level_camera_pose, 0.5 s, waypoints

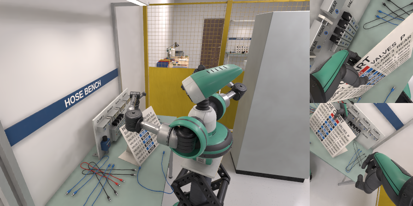R 274 505 1412, 0 100 0, -99 0 11, 10, tips 17 29 106, 17 65 108, 6 43 74, -10 40 66, -22 39 60. L -119 661 1177, 43 87 -24, 67 -49 -56, 41, tips 15 -18 125, 21 -75 125, 4 -75 125, -12 -75 122, -28 -78 109. Base. Camera 886, 0 40 92, 100 1 0
R569626603500600500401500511010t500500500i500500500m500500500r500500500l500500500 L470665544543587476567451444041t500500500i500500500m500500500r500500500l500500500 B500500500

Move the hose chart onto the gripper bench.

R568626603500600500401500511010 L470665544543587476567451444021t500489500i500510500m500510500r500510500l500508500
